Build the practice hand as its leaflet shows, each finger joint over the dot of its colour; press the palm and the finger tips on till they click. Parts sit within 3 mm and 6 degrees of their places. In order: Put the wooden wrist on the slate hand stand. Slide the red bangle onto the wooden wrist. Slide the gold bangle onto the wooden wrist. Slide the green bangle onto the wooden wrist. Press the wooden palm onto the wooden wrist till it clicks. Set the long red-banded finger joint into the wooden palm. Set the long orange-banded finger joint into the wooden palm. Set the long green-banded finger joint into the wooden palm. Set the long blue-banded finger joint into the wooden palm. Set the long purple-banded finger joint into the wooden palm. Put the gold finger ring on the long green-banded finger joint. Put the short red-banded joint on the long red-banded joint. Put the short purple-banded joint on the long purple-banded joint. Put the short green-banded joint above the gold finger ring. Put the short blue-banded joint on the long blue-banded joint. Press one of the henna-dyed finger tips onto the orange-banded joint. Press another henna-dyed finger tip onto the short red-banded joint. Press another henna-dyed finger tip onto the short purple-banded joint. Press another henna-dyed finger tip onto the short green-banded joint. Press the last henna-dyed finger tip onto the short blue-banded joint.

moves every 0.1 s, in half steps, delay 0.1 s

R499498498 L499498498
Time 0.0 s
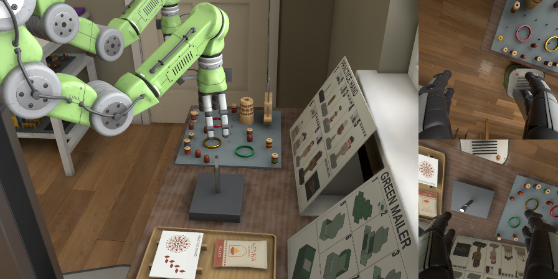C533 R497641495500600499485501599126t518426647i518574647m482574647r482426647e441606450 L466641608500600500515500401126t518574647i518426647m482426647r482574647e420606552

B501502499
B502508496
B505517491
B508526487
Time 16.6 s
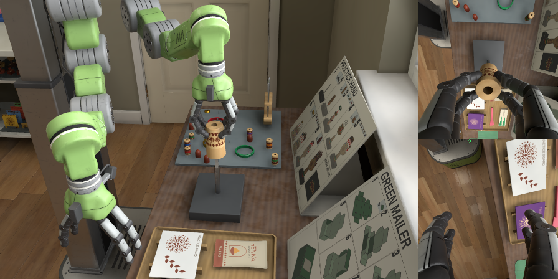C533 R438661409499600501594501466126t518426647i518574647m482574647r482426647e426625479 L498638476500600500599500485020t519517645i518481646m482481646r482518645e465601541

L499500504i502537479m502536480r502464479
L500508506501500502500i502537479m502536480r502464479
L502516507i502537479m502536480r502464479
L501514504i502537479m502536480r502464479
L501508504i502537479m502536480r502464479e500500500
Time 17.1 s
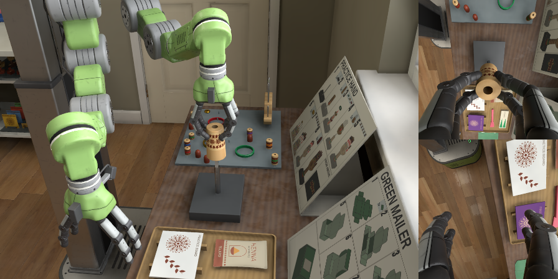C533 R438661409499600501594501466126t518426647i518574647m482574647r482426647e426625479 L498640477499600501599501485020t519517645i518481646m482481646r482518645e466602542

L499504504i502537479m502536480r502464479e500496500
L497504503i502537479m502536480r502464479e500496500
Li502537479m502536480r502464479e501498498
Li502537479m502536480r502464479
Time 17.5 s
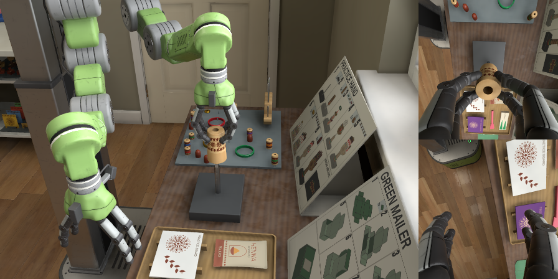C533 R438661409499600502594501466126t518426647i518574647m482574647r482426647e425625479 L498642477499600501599501485020t519517645i518481646m482481646r482518645e466602542

Li502537479m503536480r502464479
Li503537479m503536480r503464479
Li503537479m503536480r503464479
Li503537479m503536480r503464479
L498504501i503537478m503536480r503464479
L498516501i503537478m503536480r503464479
L499524504i503537479m503536480r503464479
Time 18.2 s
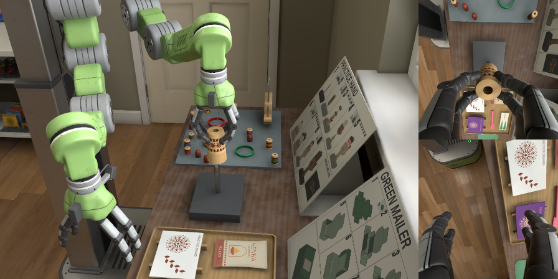C533 R438661409499600501594501466126t518426647i518574647m482574647r482426647e425625479 L498642477499600501599501486020t519517645i518481646m482481646r482518645e466603542

L499526504i503537479m503536480r503464479
L499520502i503537479m503536480r503464479
L498514501i503537479m503536480r503464479
L497510503i503537479m503536480r503464479
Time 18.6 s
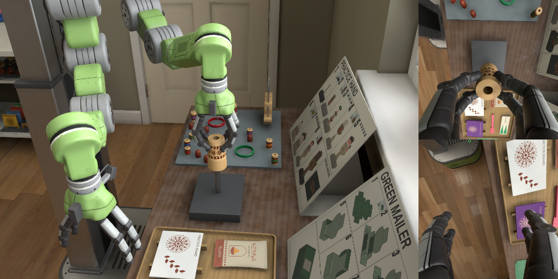C533 R438661409499600501594501466126t518426647i518574647m482574647r482426647e425625479 L499648477499600501599501485020t519517645i518481646m482481645r482518645e465606543

L497512503i503537479m503536480r503464479
Li503537479m503536480r503464479
Li503537479m503536480r503464479
Li503537479m503536480r503464479
Li503537479m503536480r503464479
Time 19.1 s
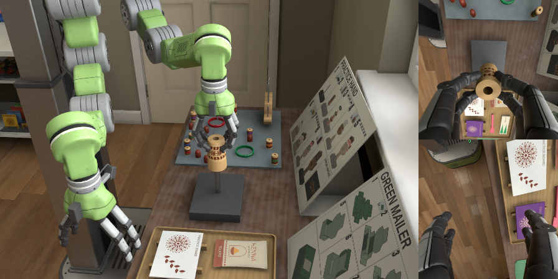C533 R438661409500600501594501466126t518426647i518574647m482574647r482426647e426625479 L498648477499600501599501485020t519517645i518481645m482481645r482518645e466606543

Li503537479m503536480r503464479
L498512501i503537479m503536480r503464479
Li503537479m503536480r503464479
L498512499i503537479m503536480r503464479
L501512502i503537479m503536480r503464479
Lt497477490i503537479m503536480r503464479
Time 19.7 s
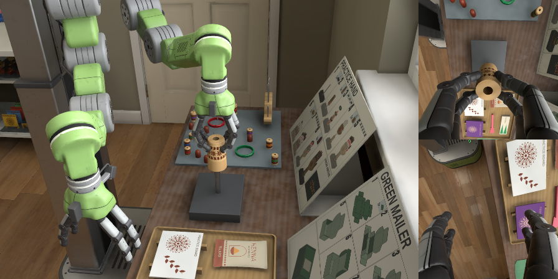C533 R438660409500600501594501466126t518426647i518574647m482574647r482426647e426625479 L498648477499600501599501486020t520517645i518481645m482481645r482518645e466605542

L501506504i503537479m504536480r503464479
L498496506i503537479m504536480r503464479
L496496507i504537479m504536480r504464479
L493496504i504537479m504536480r504464479
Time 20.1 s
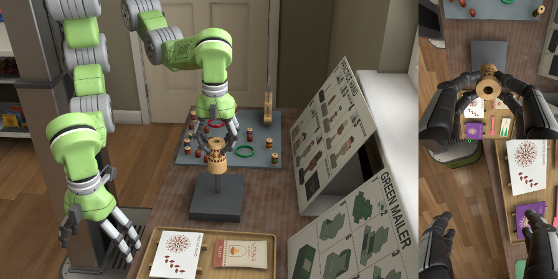C533 R438661408499600502594501466126t518426647i518574647m482574647r482426647e426625479 L499650477499600501599501485020t519517646i518481645m482481645r482518645e465607543

L494496500i504537479m504536480r504463479
L497498497i504537479m504536480r504463479
L499498498i504537479m504536480r504463479
Li504537479m504536480r504463479
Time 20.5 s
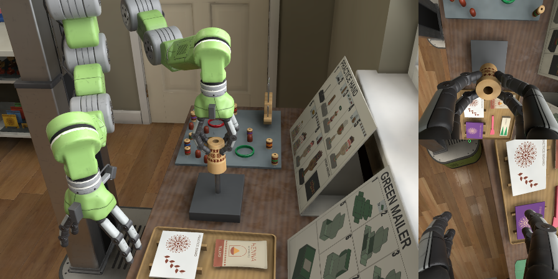C533 R438661409499600501594501466126t518426647i518574647m482574647r482426647e426625479 L498650477499600501599501486020t519517646i518481645m482481646r482518646e465607543

L499496502i504537479m504536480r504463479
Li504537479m504536480r504463479
Li504537479m504536480r504463479
Li504537479m504536480r504464479
Li504537479m504536480r504464479
Li504537479m504536480r504463479
L499504502i504537479m504536480r504463479
L499514502i504537479m504536480r504463479
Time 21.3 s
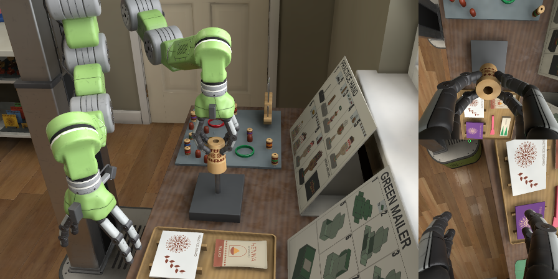C533 R438661409499600501594501466126t518426647i518574647m482574647r482426647e426625479 L498650477499600501599501485020t519517646i518481645m482481646r482518646e465607543

L499530502i504537479m504536480r504463479
L499548502i504537479m504536480r504463479
L498558501t497477489i504537479m504536480r504463479
L498556501i504537479m504536480r504464479
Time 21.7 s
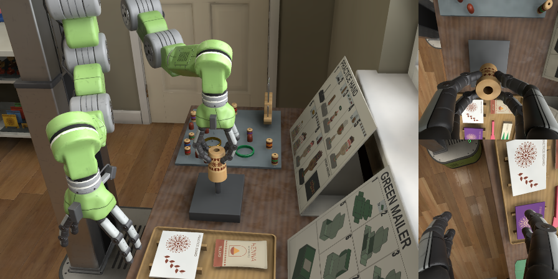C533 R438661409499600501594501466126t518426647i518574647m482574647r482426647e426625479 L498658477499600501599501485020t519517646i518481645m482481645r482518645e465609544

L498548501i504537479m504536480r504464479
L498538501i504537479m504536480r504464479
L498528501i504537479m504536480r504464479
L499516502i504537479m504536480r504464479
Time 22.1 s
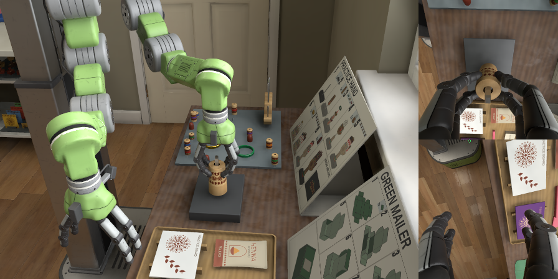C533 R438661409499600501594501466126t518426647i518574647m482574647r482426647e426625479 L498668477499600501599501485020t519518646i518481645m482481645r482518645e464613545

L499508502t499488495i502520491m503520492r502480491
Lt500501500i500501500m500501500r500500501
L500506500i500499500m500499500r500501500
Lt499502500i500499500m500499500r500501500
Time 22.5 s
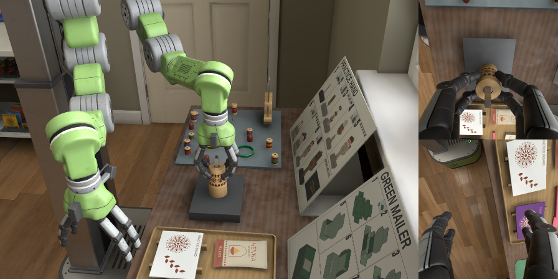C533 R438661409500600501594501466126t518426647i518574647m482574647r482426647e426625479 L498669477499600500599501485023t520519646i518480646m482480646r482519646e464613545

Lt499502500i500499500m500499500r500502500
Lt499502500m500498500r500503500
Lt499509500i500493500m500491500r500509500
L497500503t499514500i500489500m500487500r500511500
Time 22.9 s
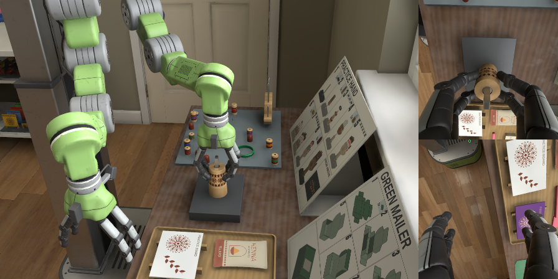C533 R438661409499600501594501466126t518426647i518574647m482574647r482426647e426625479 L499670477499600501599501485030t519522646i518476646m482477646r482522646e464613545

Li500488500
Lt500505500i500495500m500495500
Lt500500501r500503500
Lm500501501
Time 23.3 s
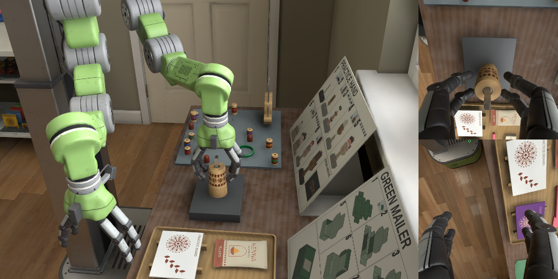C533 R438661409499600501594501466126t518426647i518574647m482574647r482426647e425625479 L498670477499600501599501485052t518534647i518466646m482466646r482532646e464613545

Lt500499500i500501500
Lr500500501
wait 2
L499488504
L499474504
L499452502
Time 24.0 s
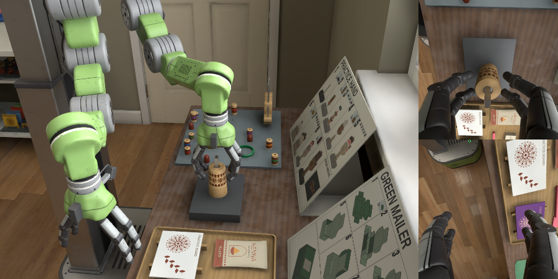C533 R438661409499600501594501466126t518426647i518574647m482574647r482426647e426625479 L498668477499600501599501485050t518533646i518467646m482467647r482533647e464613545

L499436502
L498432506
L498440516t500503500i500497500m500497499r500503499
L498460539502498501500t500508500i500492500m500491499r500509499
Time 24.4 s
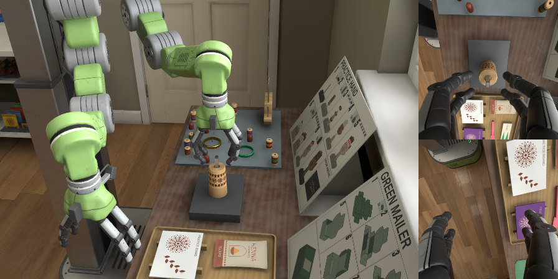C533 R438661409499600502594501466126t518426647i518574647m482574647r482426647e426625479 L498656478500600500599501485051t518533646i518467646m482467647r482533647e465611545

L500480562502496501500t500508500i500492500m500491500r500509500
L501502585502494501500m500494500
L499518599502492501500
L497528605502490501500
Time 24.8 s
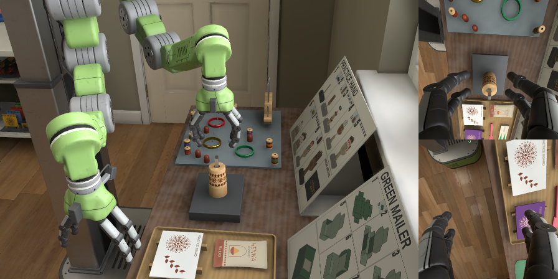C533 R438661409499600502594501466126t518426647i518574647m482574647r482426647e426625479 L499652489500600500599500488066t518541646i518459646m482459647r482541647e463614553

L499532607502490501500
L499534605502488501500
L499534605502488501500
L499534605502488501500
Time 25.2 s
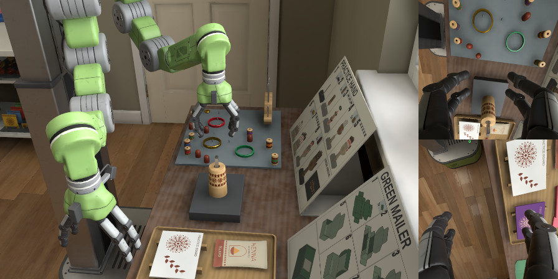C533 R438661409500600502594501466126t518426647i518574647m482574647r482426647e426625479 L499659514500600500600500497067t518542646i518459646m482458646r482542647e457623571

L499534605502488501500
L499536605502488501500
L499536605502488501500
L499536605502488501500
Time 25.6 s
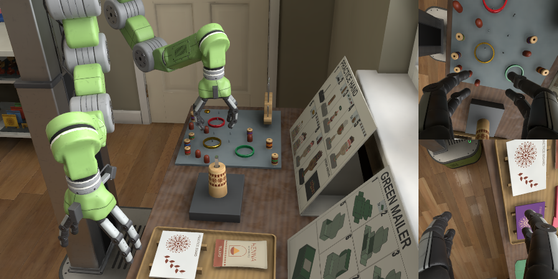C533 R438661409500600502594501466126t518426647i518574647m482574647r482426647e426625479 L499666537500600499600500506067t518542646i518459646m482458646r482542647e450630587

L501536606502488501500
L500538603502488501500
L498538601502488499500
L497536590502490499500
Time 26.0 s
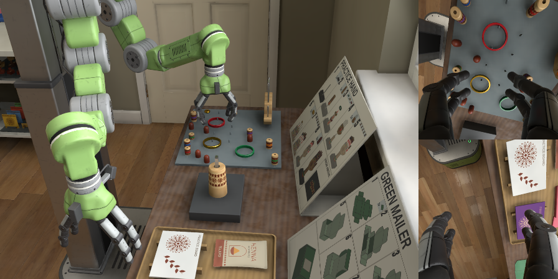C533 R438661409500600502594501466126t518426647i518574647m482574647r482426647e426625479 L499674559500600499599501515067t518542646i518459646m482458646r482542647e440634598

L498530578502490501500
L498526564502492501500
L498522549
L498514532502498499500
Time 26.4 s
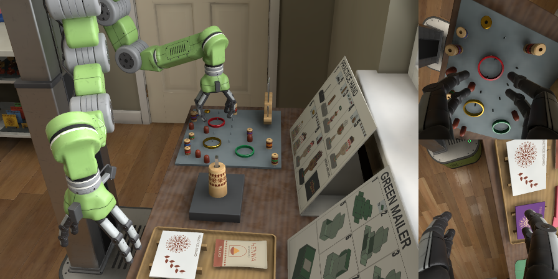C533 R438661409500600501594501466126t518426647i518574647m482574647r482426647e426625479 L499680574499600500598501522067t518542646i518459646m482458646r482542647e432636603

L499508520
L499504510
hold
hold
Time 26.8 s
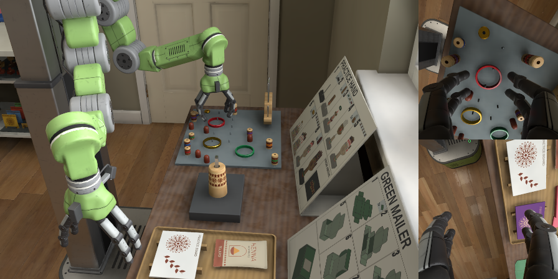C533 R438661409499600501594501466126t518426647i518574647m482574647r482426647e426625479 L499682578500600500597500522067t518542646i518459646m482458646r482542647e429637604

hold
hold
L499510502t500498500i500503500m500503500r500497500
L499520502t500494499i500509499m500509499r500491499
L500524500t500498500i500503500m500503500r500497500
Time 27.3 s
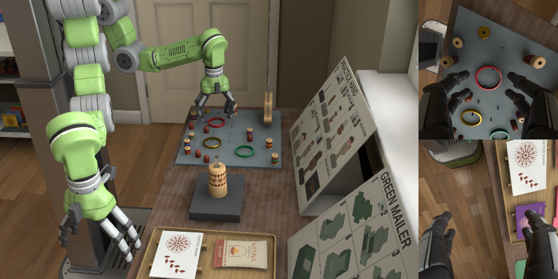C533 R438661409500600501594501466126t518426647i518574647m482574647r482426647e426625479 L499684578500600501598500522065t518541646i518460646m482460646r482540647e429637604

L500524500i500498500m500499500r500501500
L499520502t500502501i500496501
L499512502
L499504502
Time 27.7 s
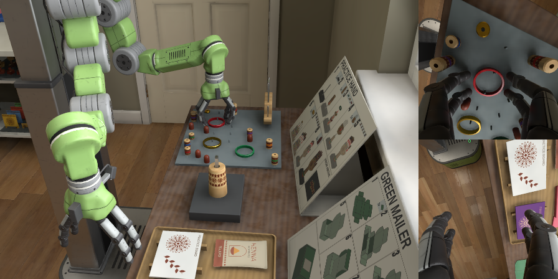C533 R438661409499600501594501466126t518426647i518574647m482574647r482426647e426625479 L499688577500600501597500522063t518540647i518461646m482461646r482539647e429638604

hold
Lt500497500i500503500m500503500r500497500
Lt500495500i500505500m500505500r500495500
Lt500495500
Lt500495500i500505500m500505500r500495500
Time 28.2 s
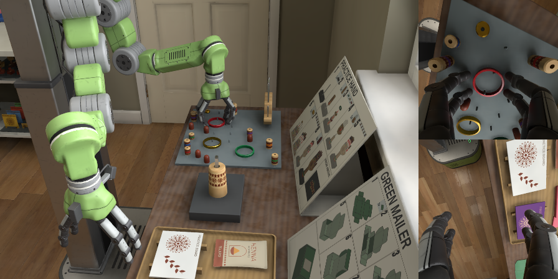C533 R438661409500600501594501466126t518426647i518574647m482574647r482426647e426625479 L499688577500600501597500522058t518536647i518462647m482464646r482537646e429638604

Lt500495500i500505500m500505500r500495500
Lt500495500i500505500m500505500r500495500
Lt500495500i500505500m500505500r500495500
Lt500500499i500505500m500499500r500495500
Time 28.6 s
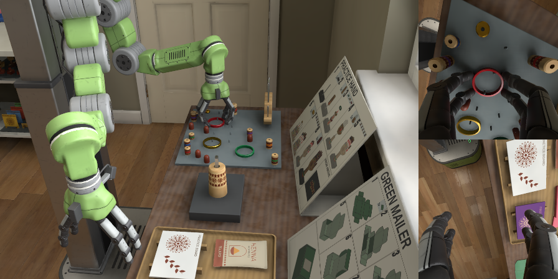C533 R438661409500600501594501466126t518426647i518574647m482574647r482426647e426625479 L499688577500600501597500522049t518531647i518466647m482468646r482532646e429638604

Li500505500r500495500
Lt500498500i500501500m500501500r500499500
Lt500494499i500505499m500507499r500495499
Lt500490499i500511498m500513498r500489498
Lt500491498i500513497m500513497r500487497
hold
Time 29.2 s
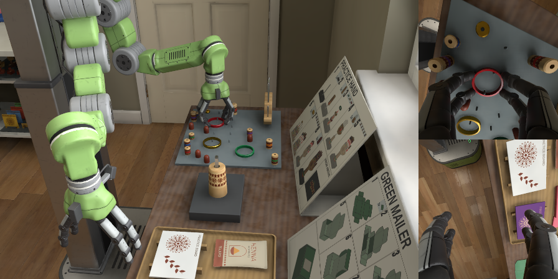C533 R438661409500600501594501466126t518426647i518574647m482574647r482426647e426625479 L499688577500600501597500522046t518530646i518468646m482468646r482529646e429638604

Lt500492498
Lr500489498
L499500502
L499498502
L499492502
L498482499
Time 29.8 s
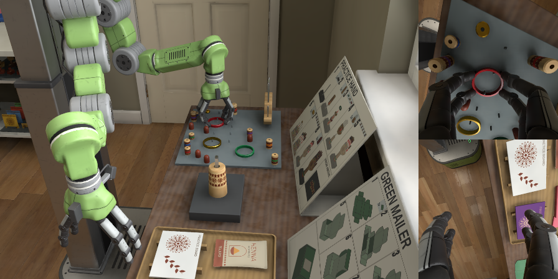C533 R438661409499600501594501466126t518426647i518574647m482574647r482426647e426625479 L499688577500600501597500522045t519530647i518469646m482469646r482529647e429638604

L499468489
L498454475
L499450450500502500500
L499452425500504500500
